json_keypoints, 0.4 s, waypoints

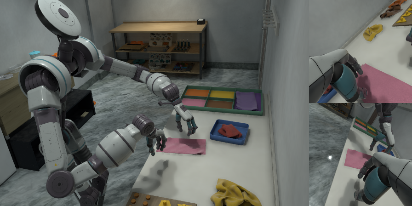R 535 -101 110, -1 -2 -100, 41 91 -3, 37, tips 21 29 153, 30 87 155, 5 87 155. L 670 106 104, 1 -2 -100, -86 51 -2, 43, tips 21 -27 153, 30 -90 154, 6 -90 155. Base. Camera 842 -1306 1024, -21 87 -45, 98 20 -7
{"right": {"points": [536.5, -98.1, 229.7, 523.4, -127.1, 110.5, 546.7, -74.8, 109.0], "thumb": [20.9, 29.3, 153.3], "index": [29.7, 86.7, 154.7], "middle": [5.5, 87.1, 154.7]}, "left": {"points": [669.0, 108.9, 223.6, 643.0, 122.3, 103.0, 697.1, 89.8, 104.2], "thumb": [20.8, -26.6, 153.1], "index": [30.1, -90.3, 154.5], "middle": [5.8, -90.0, 154.7]}, "base": [0.0, 0.0, 0.000]}

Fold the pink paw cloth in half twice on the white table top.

{"right": {"points": [541.6, -137.5, 230.7, 526.6, -164.1, 111.2, 554.4, -114.1, 110.3], "thumb": [21.0, 29.2, 153.4], "index": [29.6, 86.8, 154.7], "middle": [5.5, 86.8, 154.7]}, "left": {"points": [652.0, 89.6, 224.0, 618.6, 98.8, 103.8, 686.4, 79.8, 104.2], "thumb": [21.4, -21.3, 153.1], "index": [30.1, -94.2, 154.5], "middle": [5.8, -94.8, 154.7]}, "base": [0.1, -0.1, 0.000]}
